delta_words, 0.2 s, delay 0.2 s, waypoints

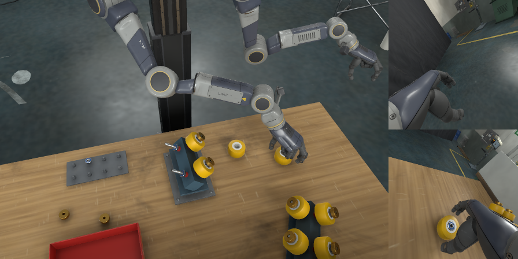R 304 834 610, 0 100 0, 86 0 -51, 80, tips 15 -1 124, 24 94 125, 6 94 125, -10 41 66, -22 39 59. L 666 790 946, 20 97 -14, -94 23 26, 62, tips 15 -8 124, 24 -85 125, 6 -85 125, -10 -40 67, -21 -39 59. Base. Camera 870, 0 76 65, 100 0 0

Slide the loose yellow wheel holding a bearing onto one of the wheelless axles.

R left 1 down 14 near 1 close 1t500500500i500500500m500500500r500500500l500500500 L right 0 close 1t500500500i500501500m500500500r500500500l500500500 B500500500
